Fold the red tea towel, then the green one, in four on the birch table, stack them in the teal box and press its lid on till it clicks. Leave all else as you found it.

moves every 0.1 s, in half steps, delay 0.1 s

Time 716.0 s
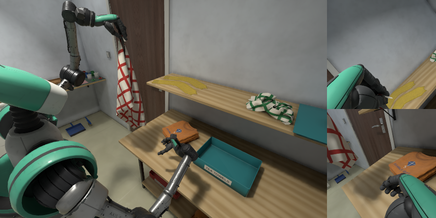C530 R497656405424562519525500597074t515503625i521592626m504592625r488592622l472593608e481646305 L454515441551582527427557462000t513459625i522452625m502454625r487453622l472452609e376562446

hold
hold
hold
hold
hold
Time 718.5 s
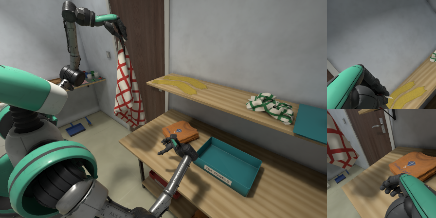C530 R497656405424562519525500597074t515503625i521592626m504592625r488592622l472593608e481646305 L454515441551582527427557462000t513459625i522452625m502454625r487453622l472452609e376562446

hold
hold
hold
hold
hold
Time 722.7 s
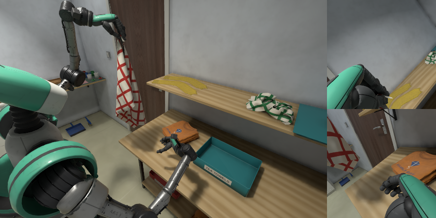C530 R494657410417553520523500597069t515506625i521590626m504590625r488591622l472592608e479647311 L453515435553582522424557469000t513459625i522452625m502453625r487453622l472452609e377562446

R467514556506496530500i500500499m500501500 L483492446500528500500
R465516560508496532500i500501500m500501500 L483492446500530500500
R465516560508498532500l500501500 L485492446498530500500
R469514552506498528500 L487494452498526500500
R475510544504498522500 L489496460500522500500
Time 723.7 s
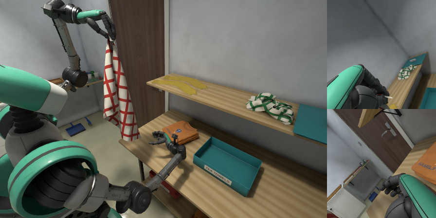C530 R482662430403517519519499598072t515504625i521590625m504590625r488591622l473592608e472649332 L448512416557582503418558496000t513459625i522452625m502453625r487453622l472452609e380563445

hold
hold
hold
hold
hold
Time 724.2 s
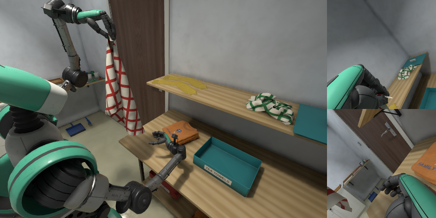C530 R482662430403518519519500598072t515504625i521590625m504590625r488591622l473592608e472649332 L448512416557582503418557496000t513459625i522452625m502453625r487453622l472452609e380563445

hold
hold
hold
hold
hold
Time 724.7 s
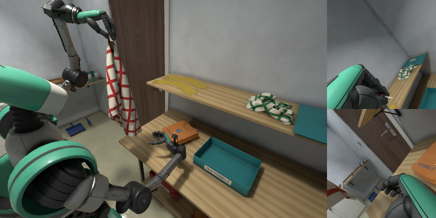C530 R482662430403518519519500598072t515504625i521590625m504590625r488591622l473592608e472649332 L448512416557582503418557496000t513459625i522452625m502453625r487453622l472452609e380563445

hold
hold
hold
hold
hold
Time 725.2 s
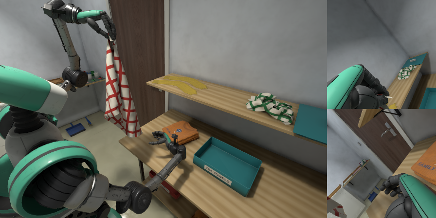C530 R482662430403518519519500598072t515504625i521590625m504590625r488591622l473592608e472649332 L448512416557582503418557496000t513459625i522452625m502453625r487453622l472452609e380563445

hold
hold
hold
hold
hold
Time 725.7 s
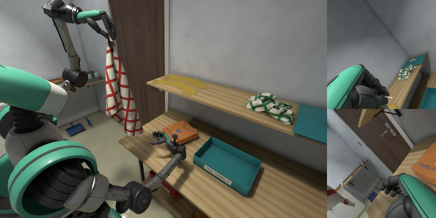C530 R482662430403518519519500598072t515504625i521590625m504590625r488591622l473592608e472649332 L448512416557582503418557496000t513459625i522452625m502453625r487453622l472452609e380563445

hold
hold
hold
hold
hold
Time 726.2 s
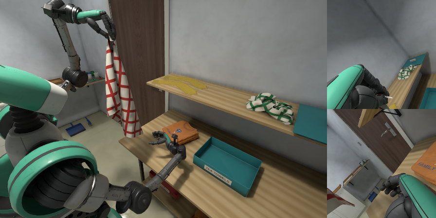C530 R482662430403518519519500598072t515504625i521590625m504590625r488591622l473592608e472649332 L448512416557582503418557496000t513459625i522452625m502453625r487453622l472452609e380563445

hold
hold
hold
hold
hold
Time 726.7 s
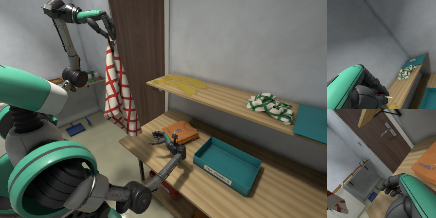C530 R482662430403518519519500598072t515504625i521590625m504590625r488591622l473592608e472649332 L448512416557582503418557496000t513459625i522452625m502453625r487453622l472452609e380563445

hold
hold
hold
hold
hold
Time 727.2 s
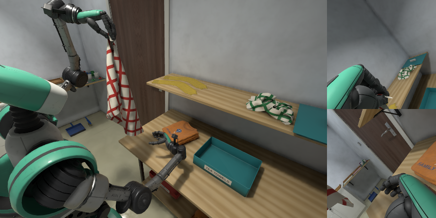C530 R482662430403518519519500598072t515504625i521590625m504590625r488591622l473592608e472649332 L448512416557582503418557496000t513459625i522452625m502453625r487453622l472452609e380563445

hold
hold
hold
hold
hold
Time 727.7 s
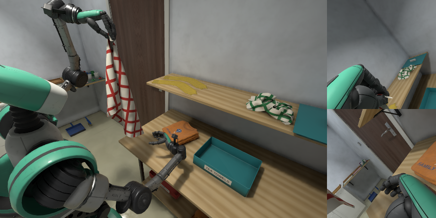C530 R482662430403518519519500598072t515504625i521590625m504590625r488591622l473592608e472649332 L448512416557582503418557496000t513459625i522452625m502453625r487453622l472452609e380563445

hold
hold
hold
hold
hold
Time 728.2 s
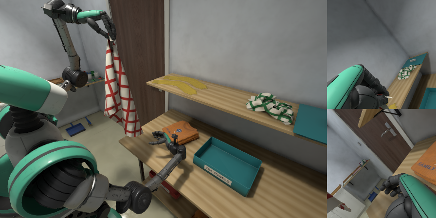C530 R482662430403518519519500598072t515504625i521590625m504590625r488591622l473592608e472649332 L448512416557582503418557496000t513459625i522452625m502453625r487453622l472452609e380563445

R490496502500500502500t500502500i500497500m500497500r500497500l500497501
R480490504500500504500t500504500i500495500m500495500r500495500l500495501
R464484506500500504500i500495500m500495500r500495500
R452480507500500504500t500504500i500495500m500495500r500495500l500495500
R442480511502500506500t500503500i500495500m500495500r500495500l500496500
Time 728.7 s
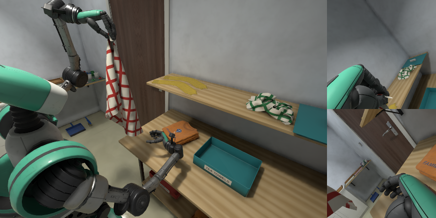C530 R475659432403515519519500598062t515507625i521585625m504585625r488585622l473586609e469652330 L448512416557582503418557496000t513459625i522452625m502453625r487453622l472452609e380563445

R436482511t500504500i500495500m500495500r500495500l500496500
R436486511t500504500i500495500m500495500r500495500l500496500
R442490511500500502500t500504500i500495500m500495500r500495500l500496500e486512486
R448492509t500504500i500495500m500495500r500495500l500496500e498506484
R456494507t500504500i500495500m500495500r500495500l500496500e498506486
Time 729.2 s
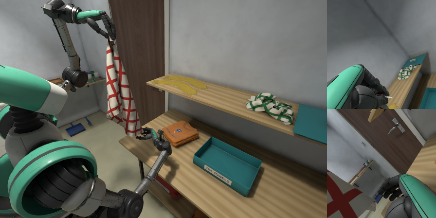C530 R459655435403512519519500598049t515513625i521577625m504577625r488578622l473579609e464656326 L448512416557582503418557496000t513459625i522452625m502453625r487453622l472452609e380563445

R468496506t500504500i500495500m500495500r500495500l500496500
R478498504t500505500i500495500m500495500r500495500l500496500
R488498502t500505500i500495500m500495500r500495500l500496500
Rt500505500i500495500m500495500r500495500l500496500
Rt500505500i500495500m500495500r500495500l500495500
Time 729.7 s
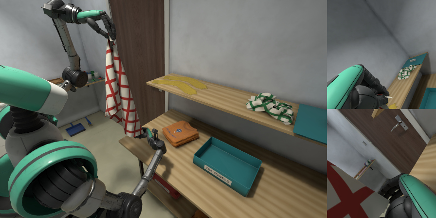C530 R453655436403512519519500598034t515520625i521569625m504569625r488570622l473573609e463657326 L448512416557582503418558496000t513459625i522452625m502453625r487453622l472452609e380563445

Rt500505500i500495500m500495500r500495500l500495500
Rt500506500i500495500m500495500r500495500l500495500
Rt500506500i500495500m500495500r500495500l500495500
Rt500506500i500495500m500495500r500495500l500495500
Rt500506500i500495500m500495500r500495500l500495500
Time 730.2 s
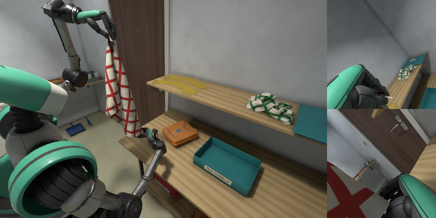C530 R454655436403512519519500598018t515528625i521561625m504561625r488562622l472565609e463657326 L448512416557582503418557496000t513459625i522452625m502453625r487453622l472452609e380563445

Rt500506500i500495500m500495500r500495500l500495500
Rt500506500i500495500m500495500r500495500l500494500
Rt500506500i500494500m500495500r500495500l500494500
Rt500506500i500494500m500495500r500495500l500494500
Rt499506500m500495500r500495500l500495500
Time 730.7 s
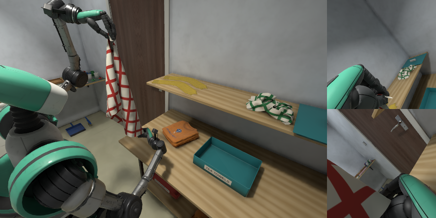C530 R454655436403512519519500598001t516537625i521553626m504554626r488554622l472556609e463657326 L448512416557582503418557496000t513459625i522452625m502453625r487453622l472452609e380563445

Rt499506500i500494499m500494500r500495500l500494500
Rt500507499i500494498m500494499r500495500l500494500
Rt500508499r500496500
Rt501508497m500497498
Rt501517494i499491497m500495497
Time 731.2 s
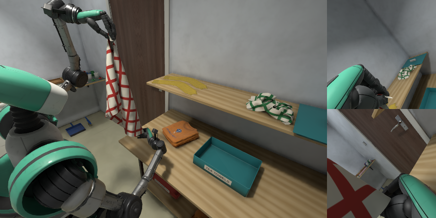C530 R454655436403512519519500598000t515539626i522551626m504550626r488548622l472549610e463657326 L448512416557582503418557496000t513459625i522452625m502453625r487453622l472452609e380563445

Rt502525490i498486495m501492496
Rt503527488i498486494m501492496
hold
hold
hold
hold
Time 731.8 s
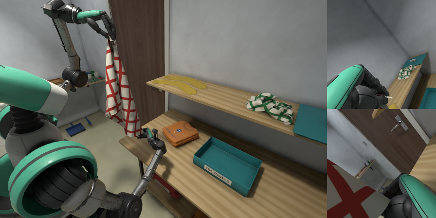C530 R454655436403512519519500598000t515540625i521550626m504550626r488547622l472548610e463657326 L448512416557582503418557496000t513459625i522452625m502453625r487453622l472452609e380563445

hold
hold
hold
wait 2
R506498494500500496500 L494504508500498502500
R514494486498502492500 L488512520500496502500
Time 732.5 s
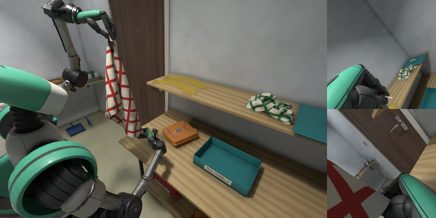C530 R454655435403513519519500598000t515540625i521550626m504550626r488547622l472548610e463657325 L448513417557582503418557495000t513459625i522452625m502453625r487453622l472452609e380564445

R524492476496504484500 L482520536498492504500
R534490468494504478500 L473528550498488508500
R547486461492504472500 L465536564498484510500
R553484455490504468500 L461542574498482510500
R553484451490504468500 L459544579498480512500e442524527
